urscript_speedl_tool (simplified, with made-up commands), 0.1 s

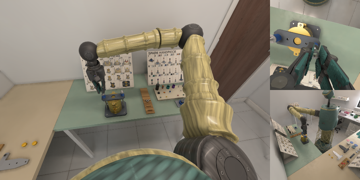R -204 443 469, 1 100 0, -100 1 -8, 15. Base. Head -33 44. Camera 1449, 0 70 72, 100 0 0

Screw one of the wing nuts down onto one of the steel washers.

speedl(in_tool([0.000, 0.000, 0.000, 0.00, 0.00, 0.00]), a=5)
rq_move(255)
set_base([0.000, 0.000, 0.00])
set_head([0.00, 0.00])
